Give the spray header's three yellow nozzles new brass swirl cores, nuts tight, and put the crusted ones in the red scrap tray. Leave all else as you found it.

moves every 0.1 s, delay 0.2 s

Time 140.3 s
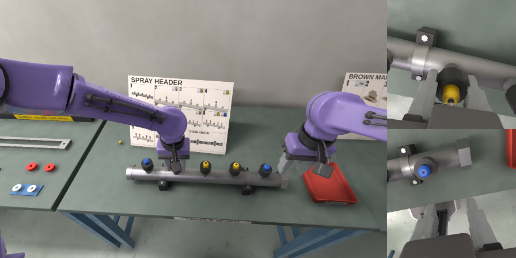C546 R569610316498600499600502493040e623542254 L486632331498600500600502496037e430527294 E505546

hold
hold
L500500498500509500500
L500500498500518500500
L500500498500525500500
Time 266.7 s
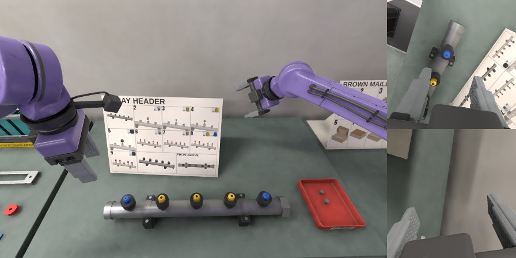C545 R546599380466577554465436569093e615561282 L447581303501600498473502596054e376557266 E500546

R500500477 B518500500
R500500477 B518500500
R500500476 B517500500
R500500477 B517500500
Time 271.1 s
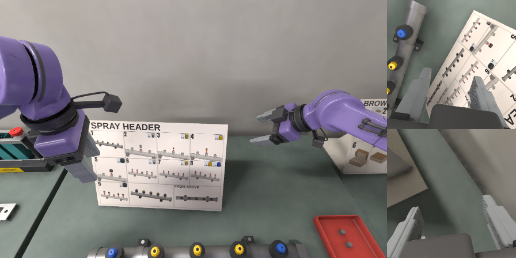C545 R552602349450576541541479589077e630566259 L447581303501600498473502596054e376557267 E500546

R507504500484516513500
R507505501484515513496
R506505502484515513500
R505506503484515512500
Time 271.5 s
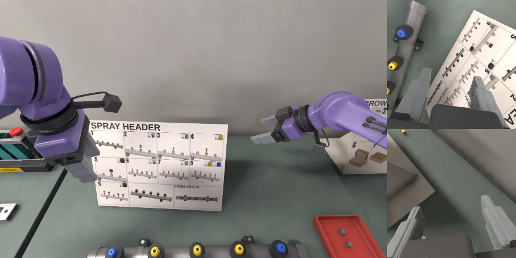C545 R555604349446575537559503581073e631567259 L447581303501600498473502596054e376557267 E500546

R503506504484515512500
R501507504484515512496
R499507505484515512500
R498507505483515512500
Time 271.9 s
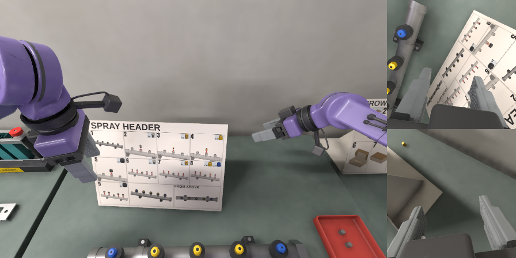C545 R555606350442574534568522570069e630567259 L447581303501600498473502596054e376557267 E500546

R497506506483515511500
R496506506483515511496e497502509
R495506506483515511500
R495506505483515510500
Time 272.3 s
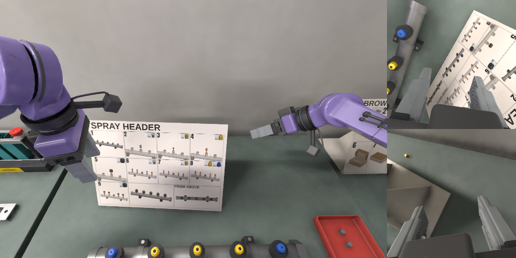C545 R555608352438573530574542552065e629566262 L447581303501600498473502596054e376557267 E500546

R497504504487511507500
hold
hold
hold
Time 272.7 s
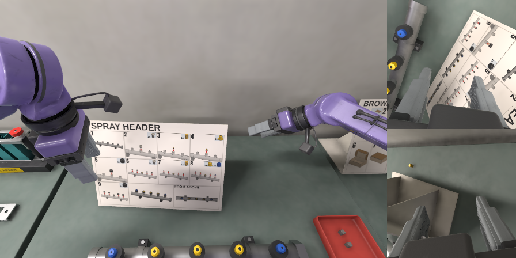C545 R553609353436572527576555535065e628567264 L447581303501600498473502596054e376557267 E500546

hold
R498501502495504503503
R496503504490509506496
R494504505485513509500
R493505506482514510491
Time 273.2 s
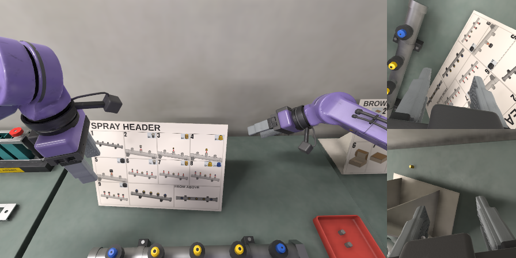C545 R553609353435571527576557532068e628567265 L447581303501600498473502596054e376557267 E500546

R492504506481514510500
R492505506481514509500
R493505506481515509500
R493505506481515509496
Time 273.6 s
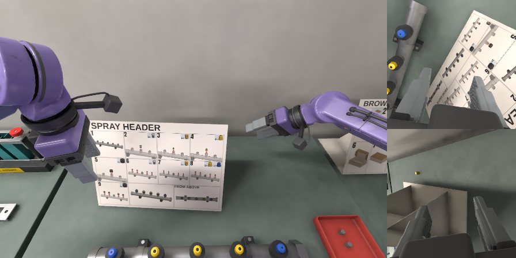C545 R551611355432569523572568509059e626566269 L447581303501600498473502596054e376557267 E500546

R493505506481514509500
R493505506481514508500
R493506506480514508500
R493505507480514507496
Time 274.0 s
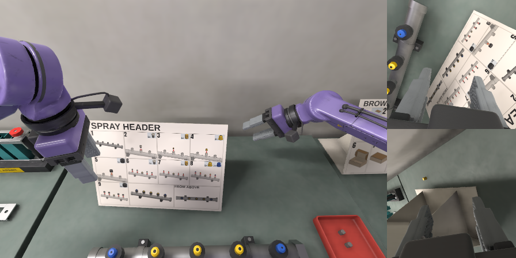C545 R549612357429567520565574483055e624565272 L447581303501600498473502596054e376557267 E500546

R493505507480514507500
R493505507480513507500
R492505506480513507500
R492505506480513507496e492502512
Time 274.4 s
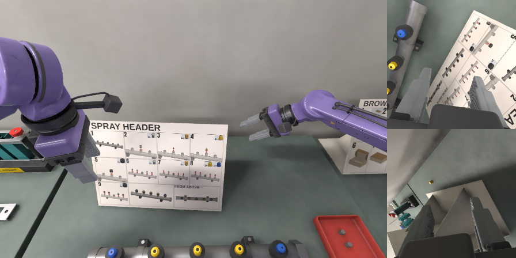C545 R546614359426565516554572455051e621564276 L447581303501600498473502596054e376557267 E500546

R492506506479513506500
R493506507479513506500
R492506507479513506500
R493506507479513506496
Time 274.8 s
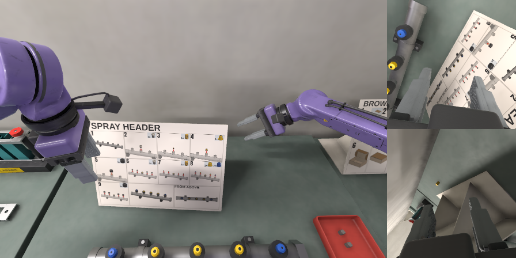C545 R543616361423563512541563434047e619564280 L447581303501600498473502596054e376557267 E500546

R492506507479513505500
R492505507479513505500
R492505507479513505500
R492505507478513505496
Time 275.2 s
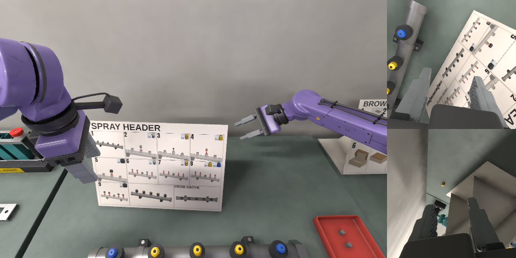C545 R541618363421561509527547416043e615564284 L447581303501600498473502596054e376557267 E500546

R492506507478512504500
R492505507478512504500
R492506507478512504500
R492506507479512504497e487506513
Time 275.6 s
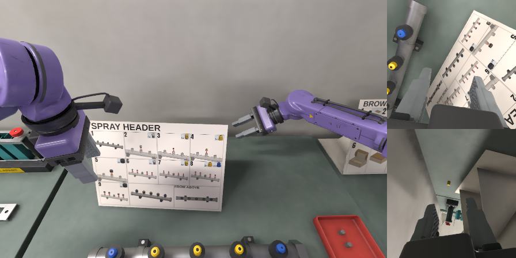C545 R538619366419559505513527405039e611564288 L447581303501600498473502596054e376557267 E500546

R493505506481510503507
R495504505485508502500
R497502503490505501500
hold
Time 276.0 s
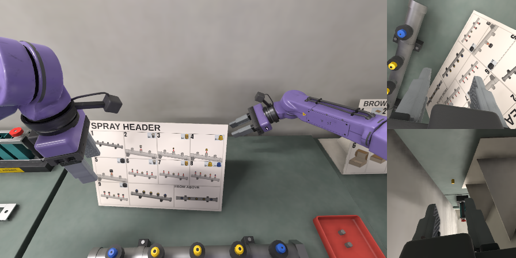C545 R536620368418556502502506400036e607565292 L447581303501600498473502596054e376557267 E500546

hold
hold
hold
hold
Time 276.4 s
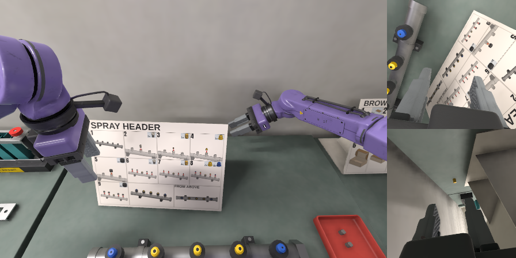C545 R536621368417556501499501400036e606565292 L447581303501600498473502596054e376557267 E500546

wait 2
R501500500 B500500501
R502500500 L499500499 B500500503
R503500499 L498500499500499500500 B500500505
R504500499500501500500 L497500498 B500500507
R505500498 L496500498 B500500509
R506499498 L497500497500499500500 B500500511
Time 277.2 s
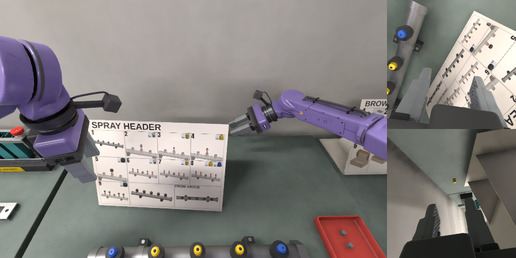C545 R536621368417556501499501400036e606565292 L447581303501600498472502596054e375557266 E500546

R509499498500502500500 L497500497 B500500512
R512499497 L497500498500499500500 B500500513
R515500496500503500500 L497500498 B500500514
R517500495500503500500 L498500498500499500500 B500500515
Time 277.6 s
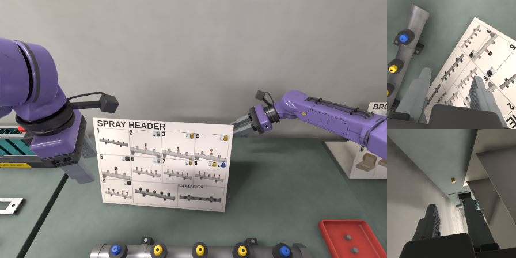C545 R539620367417556503497501400036e609565291 L446581302501600498471502596054e375557265 E500546

R518500494500504500500 L498500498 B500500517
R520500494500504500500 L498500498500499500500 B500500518
R521500493500504500500 L497500498500499500500 B500500520
R523500493500504500500 L497499498 B500500521
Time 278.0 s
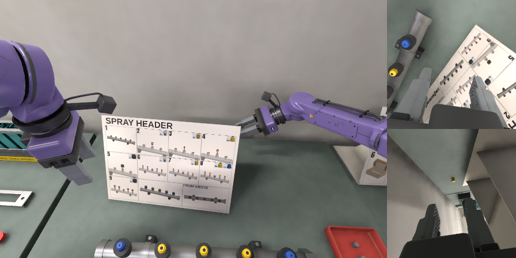C545 R544620366417556506494502400036e612564288 L445581302501600498470502596054e374558263 E500546

R525500492500505500500 L497499498500499500500 B500500522
R526500491500505500500e518503479 B500500522
R528500489500505500500 B500500523
R529500488500505500500 L499500499 B500500524
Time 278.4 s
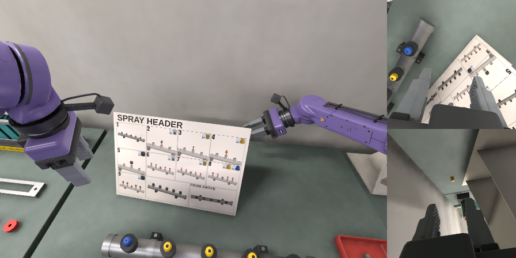C545 R551620364418556510489502401036e617564283 L444581301501600498470502595054e374558262 E500546

R530500488500506500500 L499500499500499500500 B500500524
R531500487500506500500 L498500499 B500500525
R531500486500506500500 B500500525
R531500485500506500500 L498500499 B500500526
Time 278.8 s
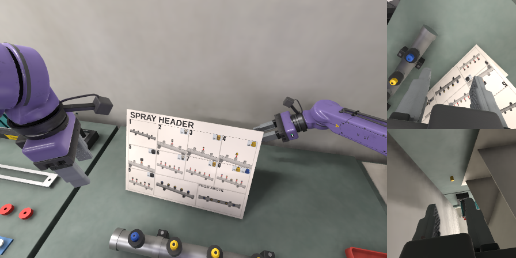C545 R561621360419556516482502402036e623565274 L444581301501600498469502595054e374558263 E500546

R532500485500506500500 L499500499 B500500526
R532500484499507500500 B500500526
R532500483499507500500 B500500526
R532500482499507500500 B500500526
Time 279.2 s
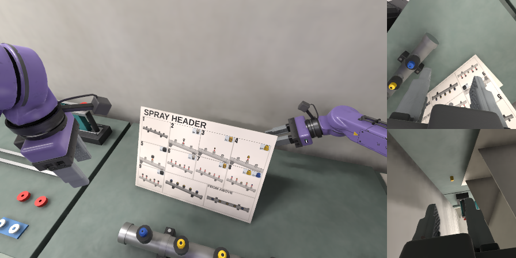C545 R571621355420556521476502403036e628566266 L443581301501600498468502595054e373558262 E500546

R532500481500506500500 B500500526
R531500481500506500500 B500500525
R531500480500506500500 B500500524
R530500480500507500500 L501500500 B500500524
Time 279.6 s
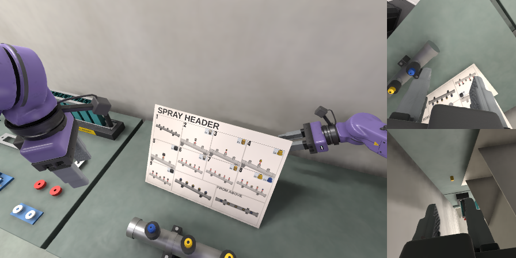C545 R580621351422556526469502405036e632569256 L443581301501600498468502595054e373558261 E500546

R529500480500507500500 L501500501 B500500523
R528500480500506500500 B500500522
R527500480500506500500 L501500501 B500500521
R526500481500506500500 L501500501 B500500521
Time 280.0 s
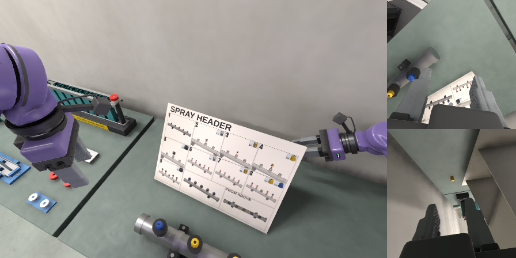C545 R589621345424556532462502407036e634575245 L443581301501600498468502595054e373558262 E500546

R524500481500506500500 L502500501500501500500 B500500520
R523500481500505500500 B500500518
R522500481500505500500 L502500501 B500500517
R521500482500505500500 L502500501 B500500516
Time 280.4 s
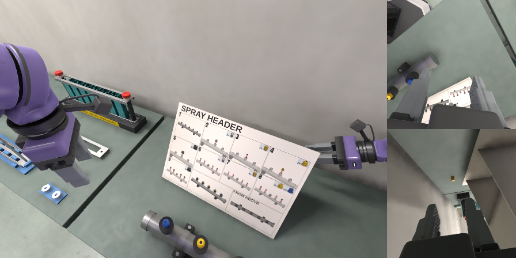C545 R597621339426556537456502410036e634581236 L444581301501600498469502595054e374558262 E500546

R519500483499505500500 L503500502500501500500 B500500515
R518500484499504500500 B500500513
R516500485499504500500 L503500502 B500500511
R515501486500503500500 L503500502500501500500 B500500509
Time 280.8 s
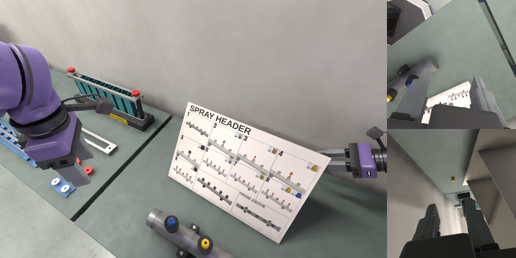C545 R603621333428556541451502413036e633586228 L444581302501600498470502595054e374558264 E500546

R513501487500503500500 L503500502 B500500508
R511500489500503500500 L503500502500501500500 B500500507
R509499491 L503500502500501500500 B500500505
R508500492500502500500 L503500502 B500500503
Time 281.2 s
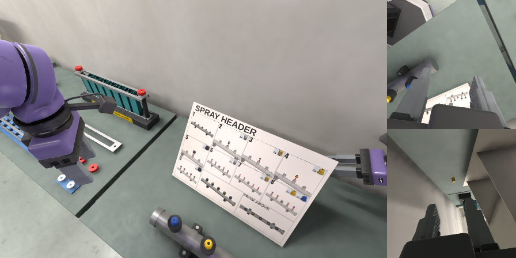C545 R608621329430556544448502414036e632588223 L445581302501600498471502596054e375558265 E500546

R507500494 L503500502500501500500
R505500495500501500500 L503500502
R504500496500501500500 L503500502500501500500
R502500497 L502500501500501500500
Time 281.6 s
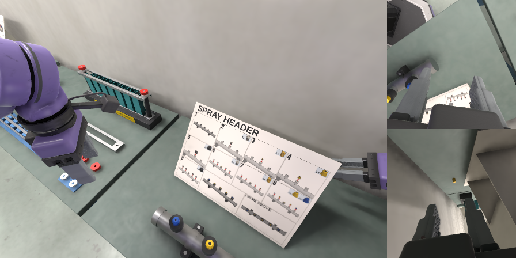C545 R611621326431556545446502416036e632589220 L446581303501600498472502596054e375557266 E500546

hold
hold
hold
E494500
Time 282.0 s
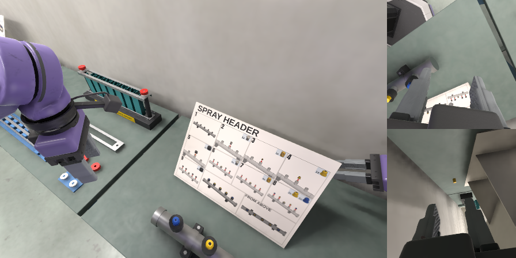C545 R611621325431556546446502416036e631590220 L447581303501600498472502596054e376557267 E500546

E473500
E442500
E411500
E393500
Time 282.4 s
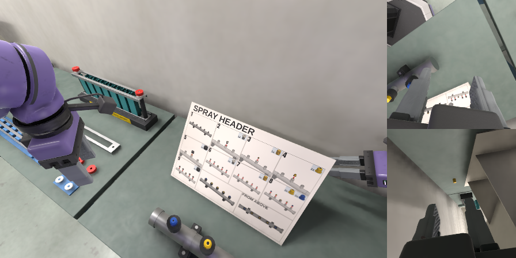C545 R598621339426556536457502410036e632590237 L438581296501600498460502592054e372557250 E493546

E397500
E422500
hold
hold
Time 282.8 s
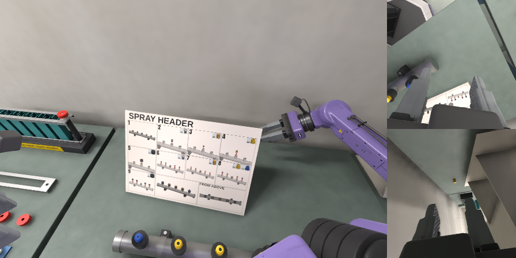C545 R552621367418556507493502400036e620590284 L419581269502600499430502571054e374557202 E471546

hold
hold
hold
hold
hold
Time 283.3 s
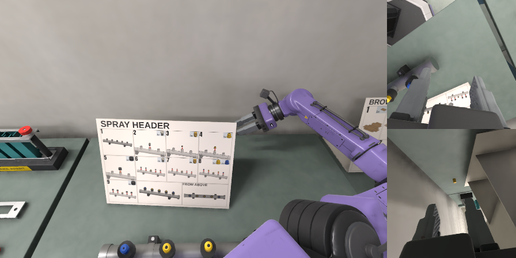C545 R542621370417556501500502400036e616590292 L416581263502600499425502566054e376557193 E467546

R494501500
R487502500
R478503500
R470504500
R462505500
R455507500
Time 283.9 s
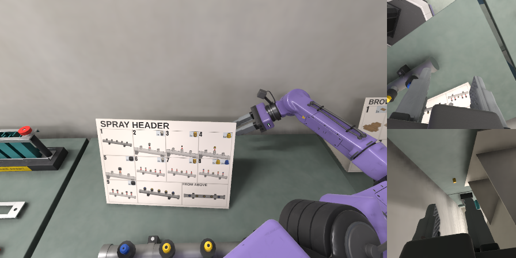C545 R537622370417556501500502400036e616589294 L416581263502600499425502566054e376557193 E467546

R450508500
R447508500
R445508500
R445508500
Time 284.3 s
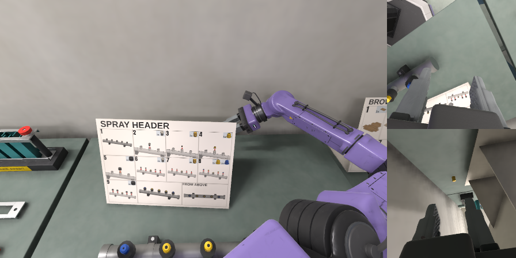C545 R524624370417556501500501400036e613584302 L416581263502600499425502566054e376557193 E467546

R446509500
R448509500
R453508500
R458507500
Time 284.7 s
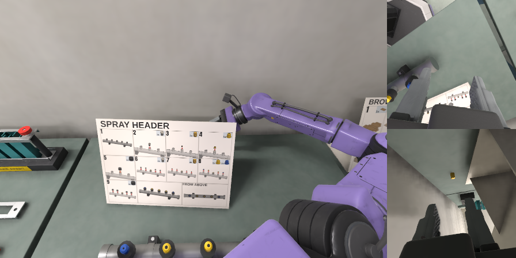C545 R506627370417556501500501400036e607577312 L416581263502600499425502566054e376557193 E467546

R466506500
R473505500
R483503500
hold
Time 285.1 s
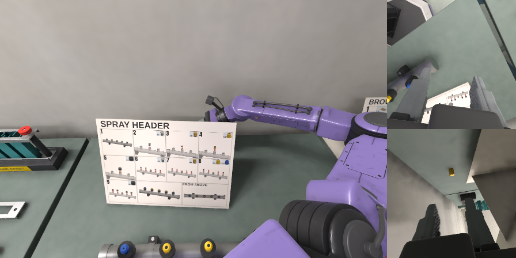C545 R495628370417556501500502400036e600572320 L416581263502600499425502566054e376557193 E467546

hold
hold
hold
hold
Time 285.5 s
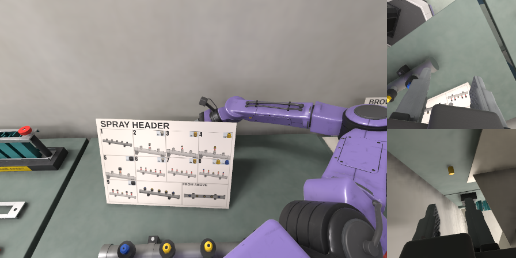C545 R492629370417556501500502400036e599571322 L416581263502600499425502566054e376557193 E467546

Re502505499
R500499500e503509499
hold
Re503512498 Le500499500
hold
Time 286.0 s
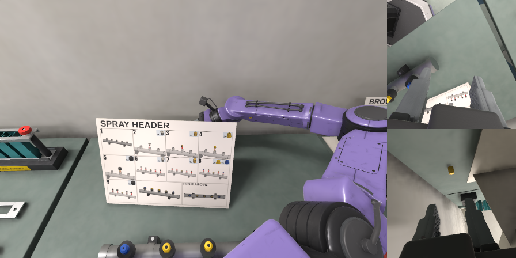C545 R492628370417556501500502400036e599572321 L416581263502600499425502566054e376557193 E467546

Re503512497 Le500499501
hold
Re502511498 Le500500501
hold
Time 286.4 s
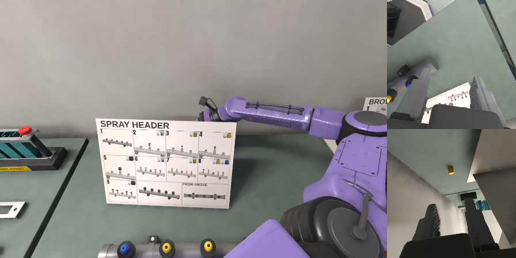C545 R492629370417556501500502400036e600576321 L416581263502600499425502566054e376557193 E467546

Re502510498 Le500500501
hold
Re501510497
hold
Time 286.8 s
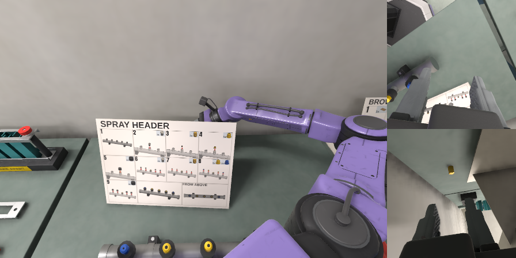C545 R492629370417556501500502400036e600578320 L416581263502600499425502566054e376557194 E467546

Re501509497
hold
Re500508498
hold
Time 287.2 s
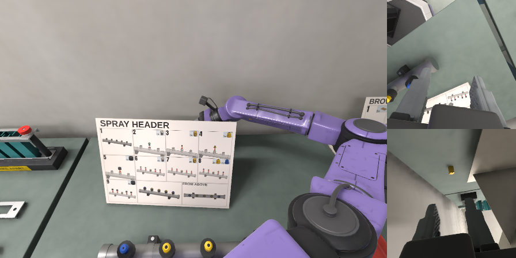C545 R492628370417556501500502400036e601580319 L416581263502600499425502566054e376557194 E467546

hold
hold
hold
hold
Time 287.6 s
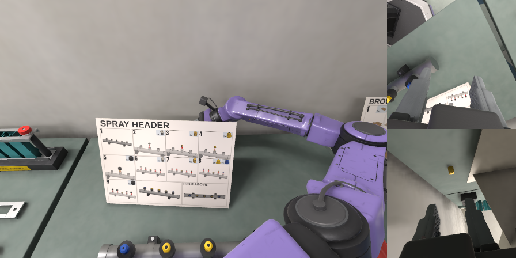C545 R492628370417556501500502400036e601582319 L416581263502600499425502566054e376557194 E467546

hold
R496503499
R491506499
R484510499
R479513499
R473516498
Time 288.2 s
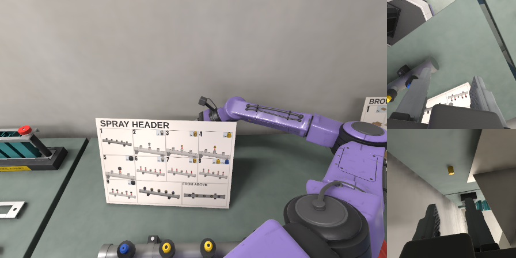C545 R490630370417556501500502400036e599583320 L416581263502600499425502566054e376557194 E467546

R470518498
R468519498e478519513
R468520499
R469519499
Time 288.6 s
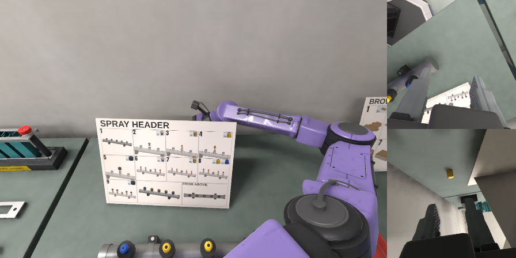C545 R481635370417556501500502400036e594587324 L416581263502600499425502566054e376557194 E467546

R472518499
R476514499
R482511499
R488507499
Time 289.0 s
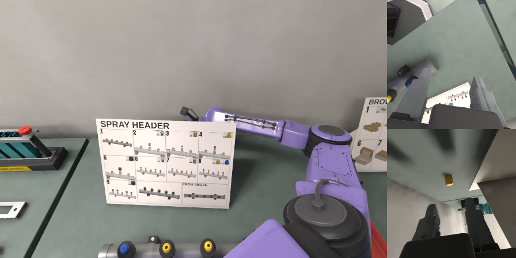C545 R473641370417556501500502400036e587593327 L416581263502600499425502566054e376557194 E467546

hold
hold
hold
hold
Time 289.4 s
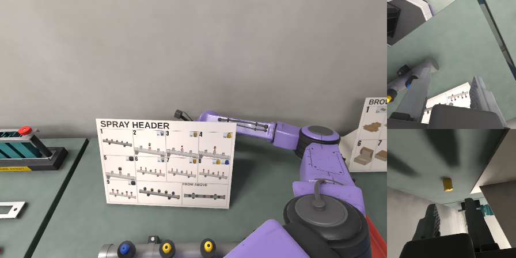C545 R469643369417556501500502400036e585594329 L416581263502600499425502566054e376557194 E467546

R499502500
R498505500
R496508500
R495511500
R494513500
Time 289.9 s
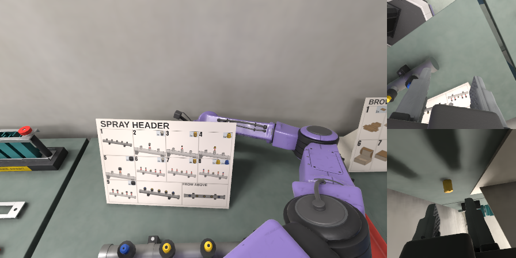C545 R468644369417556501500502400036e584595329 L416581263502600499425502566054e376557194 E467546

R494514500
R495512500
R496510500
hold
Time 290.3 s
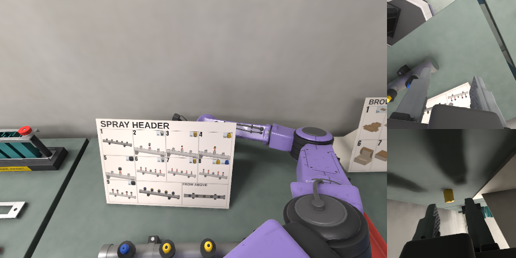C545 R466649369417556501500502400036e582597329 L416581263502600499425502566054e376557194 E467546

hold
hold
hold
R500500500500500500464
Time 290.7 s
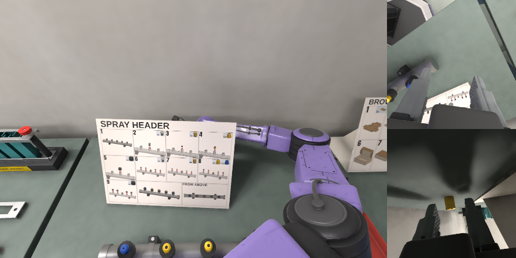C545 R466650369417556501500502400036e581597329 L416581263502600499425502566054e376557194 E467546

hold
hold
hold
hold
hold
